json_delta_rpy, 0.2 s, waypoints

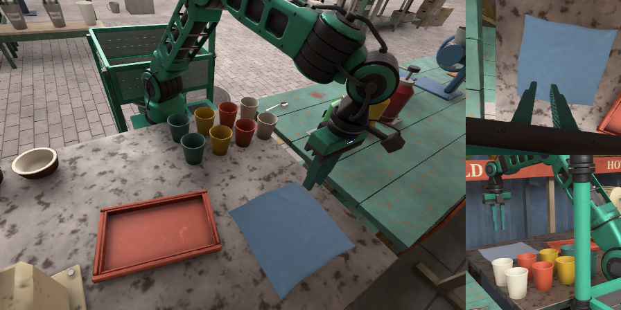R 914 100 141, 0 0 -100, -2 -100 0, 26. Camera 1082 -289 558, -57 43 -70, 52 85 10

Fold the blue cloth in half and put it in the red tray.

{"arm": {"position": {"x": 28.1, "y": 57.7, "z": -78.7}, "rotation": {"roll": -0.2, "pitch": 0.3, "yaw": 0.1}}}
